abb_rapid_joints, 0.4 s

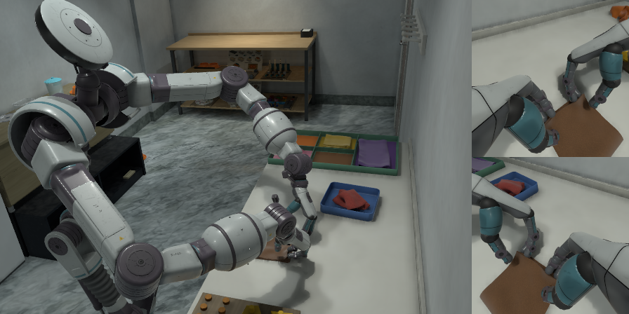R joints 67 33 -68 87 70 -62 44, 694 -15 42, -45 36 -82, 89 24 -38, 26, tips 21 35 153, 30 81 155, 6 82 154. L joints 101 35 -119 81 116 -36 18, 705 89 42, -51 -28 -81, -83 40 38, 26, tips 21 -35 153, 30 -81 154, 6 -82 154. Torso joints 530. Base. Camera 832 -1206 1024, -21 87 -45, 98 20 -7
T_ROB_R: MoveAbsJ [67.4,33.4,-67.5,86.7,69.8,-61.6,43.6], vmax, fine, tool0;
T_ROB_R: g_MoveTo 26.3;
T_ROB_R: Set_thumb [21.2,34.7,153.0];
T_ROB_R: Set_index [30.1,81.3,154.8];
T_ROB_R: Set_middle [5.8,81.6,154.3];
T_ROB_L: MoveAbsJ [100.9,35.2,-119.4,81.1,116.3,-36.0,17.8], vmax, fine, tool0;
T_ROB_L: g_MoveTo 26.1;
T_ROB_L: Set_thumb [21.1,-34.7,152.7];
T_ROB_L: Set_index [29.7,-80.8,154.5];
T_ROB_L: Set_middle [5.9,-81.5,154.2];
Set_torso [529.6];
Set_base [0.0,0.0,0.0];

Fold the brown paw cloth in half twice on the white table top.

T_ROB_R: MoveAbsJ [68.6,32.7,-68.1,84.2,71.3,-61.3,42.0], vmax, fine, tool0;
T_ROB_R: g_MoveTo 26.4;
T_ROB_R: Set_thumb [21.3,34.5,153.0];
T_ROB_R: Set_index [30.0,81.3,154.8];
T_ROB_R: Set_middle [5.8,81.7,154.3];
T_ROB_L: MoveAbsJ [100.7,34.2,-119.1,78.3,118.6,-37.0,15.4], vmax, fine, tool0;
T_ROB_L: g_MoveTo 26.4;
T_ROB_L: Set_thumb [21.2,-34.5,152.7];
T_ROB_L: Set_index [29.7,-81.6,154.4];
T_ROB_L: Set_middle [6.0,-81.6,154.2];
Set_base [0.0,0.1,0.0];
